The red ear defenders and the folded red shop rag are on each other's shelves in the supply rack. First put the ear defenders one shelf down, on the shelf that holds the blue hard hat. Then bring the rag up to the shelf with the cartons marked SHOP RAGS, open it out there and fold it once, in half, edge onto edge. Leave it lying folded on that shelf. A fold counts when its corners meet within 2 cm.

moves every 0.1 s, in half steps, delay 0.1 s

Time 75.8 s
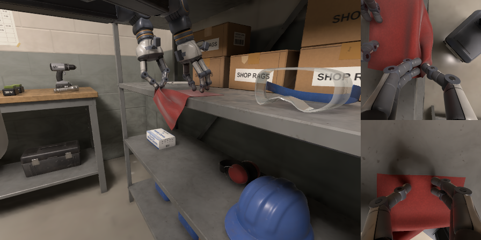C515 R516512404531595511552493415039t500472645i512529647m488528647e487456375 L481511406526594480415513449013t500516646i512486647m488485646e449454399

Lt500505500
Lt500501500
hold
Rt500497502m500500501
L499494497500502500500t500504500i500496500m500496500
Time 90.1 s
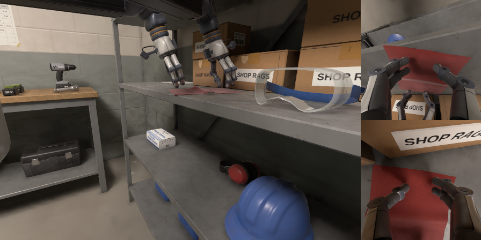C515 R539508415530595503548488413046t500467645i512530647m488530647e508452390 L495507408533594501477507597048t500534646i512468647m488470647e457449390

R471492468481434514500
R471492465484434513500t500501500
R470490467485432514500 L498498499
R470486467487432515500
R471482468490432515500
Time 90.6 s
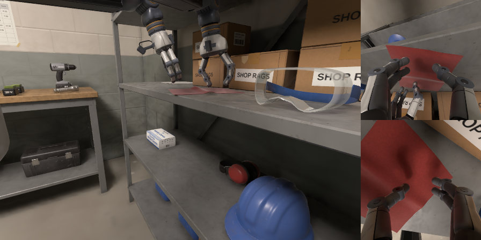C515 R531507406516599502590486459045t500468645i512530647m488530646e508449383 L494505409533594501477507597046t500532646i512469647m488470647e456449390

R470480467490432515500
R471480468493436514500
R477486474496446512500
R483492479498460510500
R489496488498478506500
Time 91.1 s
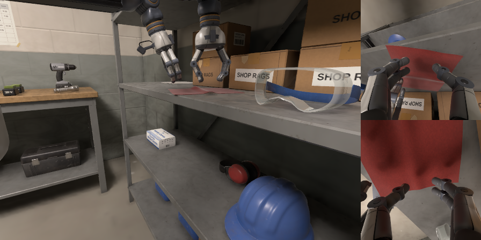C515 R524503399504600501599496514045t500468645i512530647m488530646e508446376 L494505409533594501477507597046t500532646i512469647m488470647e456449390

R493496495499492502500
hold
R498498499
hold
hold
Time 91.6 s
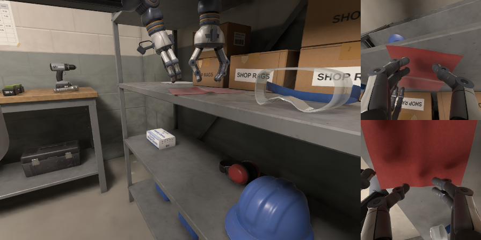C515 R523503398502600501598498520045t500468645i512530647m488530646e508446376 L494505409533594501477507597046t500532646i512469647m488470647e456449390

R497516498
R496534499499500502500
R496536499
R497526501
R498520499
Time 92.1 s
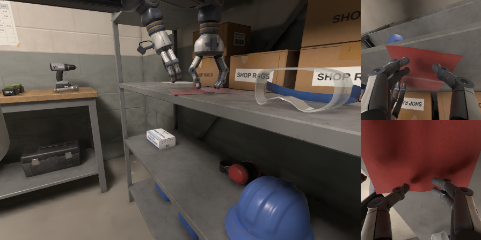C515 R523511398501600500598499520045t500468645i512530647m488530646e509452377 L494505409533594501477507597046t500532646i512469647m488470647e456449390

R498516499
R498508499
hold
hold
R503504495500490500500
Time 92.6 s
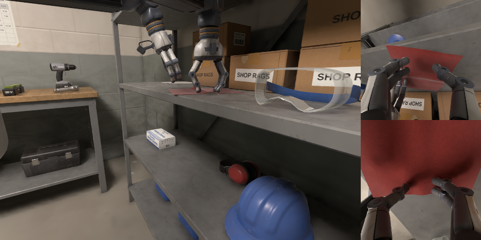C515 R523512398501600500598499520045t500468645i512530646m488530646e509453377 L494505409533594501477507597046t500532646i512469647m488470647e456449390

R508504491500478500500
R514504487500468500500m500501501
R519504486500462500500
R522504486500460500500
R522504489500460500500i500502501
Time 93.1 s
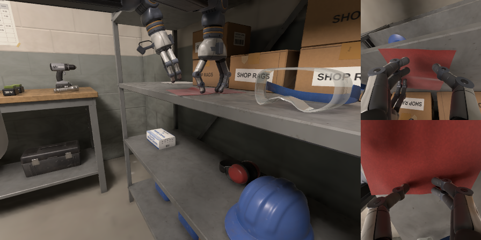C515 R526512396501600501588499547044t500468645i512529646m488529646e512453375 L494505409533594501477507597046t500532646i512469647m488470647e456449390

R523504492500458500500t500501501m500503501
R523504494500458500500
R522504496500458500500
R523506499500458500500i500502500
R522506500500458500500i500502500m500503500
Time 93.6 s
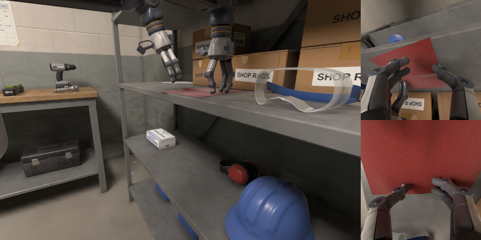C515 R532512395501600501565499576043t500469646i512530647m488530647e517453374 L494505408533594501477507597046t500532646i512469647m488470647e456449390

R520506502500460500500t500499500
R521506505500460500500i500502500
R520506506500458500500
R519504508500458500500
R518504510500458500500m500503501
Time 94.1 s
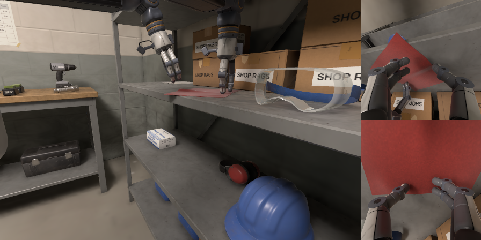C515 R537512396500600500533500594045t500468646i512531646m488530646e522453376 L494505408533594501477507597046t500532646i512469647m488470647e456449390

R516504511500458500500
R515504510500458500500i500502501 L502498497
R514504512500458500500 L516498480500498500500
R513504514500458500500 L536500459499496502500
R511504515500460500500 L549500444499494504500
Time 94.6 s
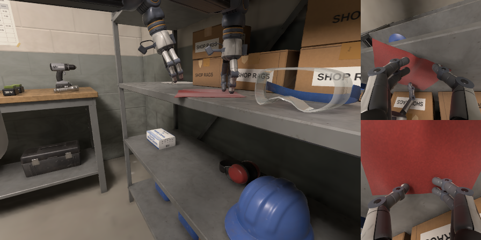C515 R541512400500600500496500600045t500468646i512531647m488531646e526453380 L498505404533594502475507597046t500532646i512469647m488470647e460449386

R509504516500462500500 L554502440499494504500
R505504513500466500500 L548502445499494502500
R503504509500474500500m500502501 L538500456499496502500
R501504506500486500500 L521498473499498502500
Ri500501501
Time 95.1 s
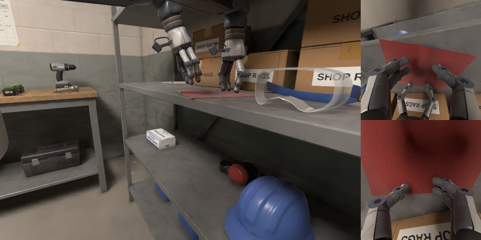C515 R543512403500600501471499596045t500468646i512531647m488531647e528453382 L509506392530595502471507595046t500532646i512469647m488470647e471449376

hold
R497506501
hold
Ri500502500
L499498502
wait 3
L496512512501508491500
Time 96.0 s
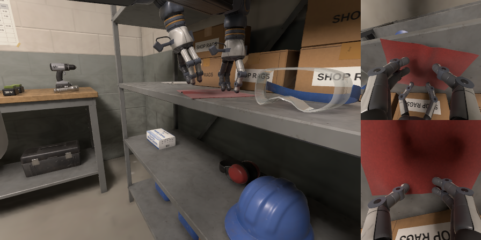C515 R543512403500600501471499596045t500468646i512531647m488531647e528453382 L509506392530595502471507595046t500532646i512469647m488470647e471449376

L494526520501516484500
L494530520502514487500
Rt500501499i500501500 L496526509503508492500
L499522502
L500518500
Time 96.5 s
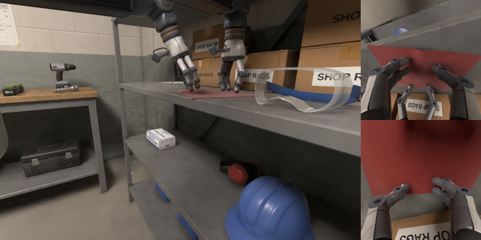C515 R543512403500600501471499596045t500468645i512531646m488530647e528453382 L508513396538592500480508598046t500532646i512469647m488470647e466457380

R498504499 L500510500
L498510499497500501500
Rt500499501 Li500501500
Ri500501501
Rt500502500i500498500m500499500 Lt500498501i500504500m500502500
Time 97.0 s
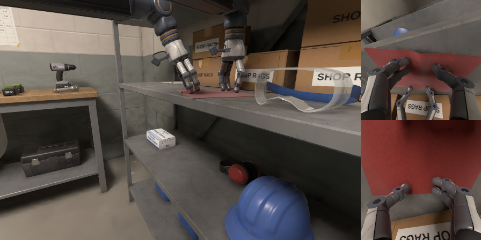C515 R543512403500600501471499596044t500469645i512531647m488531647e528453382 L508514396539592501481507598045t500531645i512469647m488470647e466457380

Rt500503500i500497500m500497500 L499508497t500497500m500503500
Rt500508499i500493499m500493499 Lt500492499i500506499m500506499
Rt500511497i500491498m500490498 L499508497t500488497i500509498m500509498
Rt500510497i500491498m500491498 L499508497496500499500m500508498
R498504499502500501500t500508498i500493499m500492499 L498506499496500499500t500492498i500509499m500507499
Ri500495500 Lt500495499i500508499m500505499
